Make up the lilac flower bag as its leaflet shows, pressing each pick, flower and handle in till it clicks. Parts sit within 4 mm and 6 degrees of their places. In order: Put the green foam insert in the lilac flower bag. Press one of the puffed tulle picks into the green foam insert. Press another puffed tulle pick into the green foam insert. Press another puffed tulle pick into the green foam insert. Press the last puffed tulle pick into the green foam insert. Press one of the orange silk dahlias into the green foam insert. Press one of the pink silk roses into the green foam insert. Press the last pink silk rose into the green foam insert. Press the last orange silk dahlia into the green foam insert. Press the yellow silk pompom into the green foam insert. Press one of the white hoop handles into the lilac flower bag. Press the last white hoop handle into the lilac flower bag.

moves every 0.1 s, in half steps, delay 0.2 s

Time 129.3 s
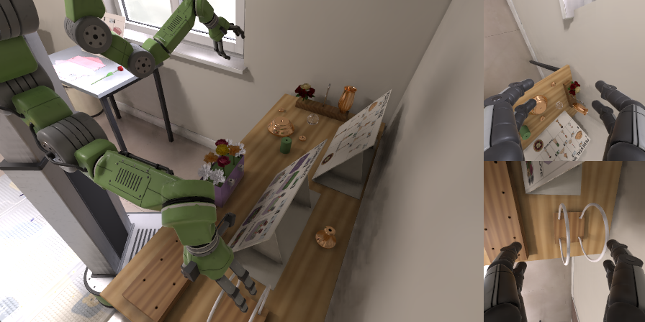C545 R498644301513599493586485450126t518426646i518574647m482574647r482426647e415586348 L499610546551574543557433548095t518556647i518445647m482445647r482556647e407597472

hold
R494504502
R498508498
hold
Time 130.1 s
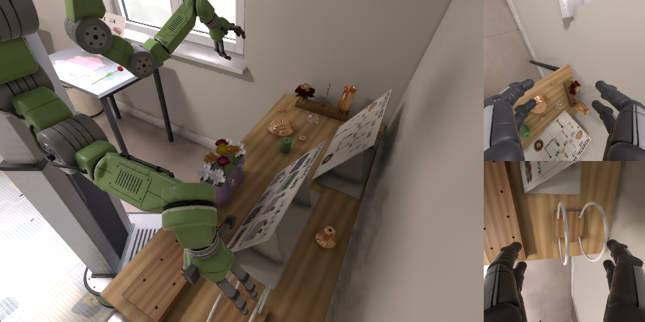C545 R497643301513599492585485450126t518426646i518574647m482574647r482426647e415586348 L498610546551574543557433548095t518556647i518445647m482445647r482556647e407597472

R502524502t500512500i500488500m500488500r500511500
R502526502t500510500i500489500m500489500r500510499
R504524500t500507500i500489500m500489500r500510499
R500526500t500505500i500489500m500489500r500511500
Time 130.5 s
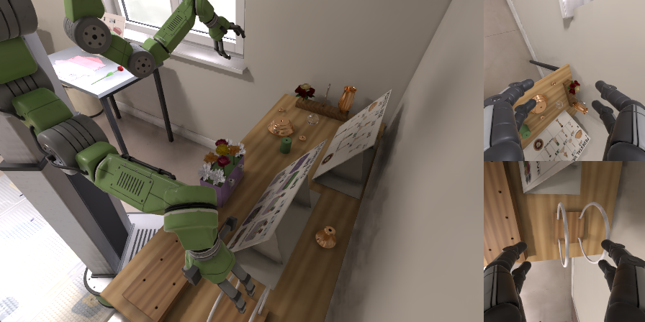C545 R498646302513599493585485450111t518436647i518564647m482564647r482436647e416586347 L498609546551574543557433548095t518556647i518445647m482445647r482556647e407597472

R498524500t500505500i500489500m500489500r500512500
R496524500t500506500i500489498m500489498r500512498
R496522498t500507500i500489494m500489494r500512494 L492504502
R494522498t500508500i500488488m500488488r500512487
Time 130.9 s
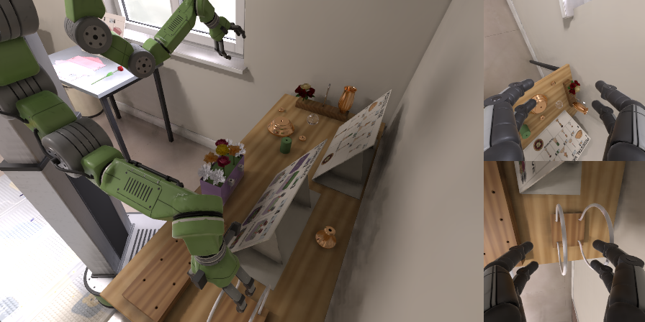C545 R500651302513599493585485450087t518446647i518549647m482549647r482451647e417588347 L498609546551574543557433548095t518556647i518445647m482445647r482556647e407597472

Rt500509498i500488486m500488486r500512486
R494506500t500509494i500489490m500489490r500511490
Rt500509491i500489495m500490495r500511496
Rt500504494i500497498m500497498r500503499
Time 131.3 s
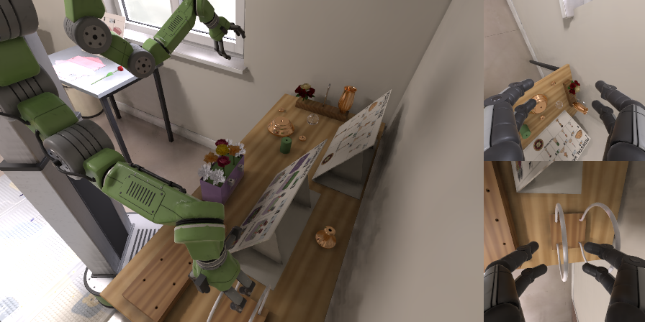C545 R500654302514599492585485450064t518455646i518534636m482534636r482466635e418588347 L498609546551574543557433548095t518556647i518445647m482445647r482556647e407597472

Rt500504494i500495500m500495500r500505500
Rt500504494i500495500m500495500r500505500
Rt500506493
Rt500506496i500495500m500495500r500505500
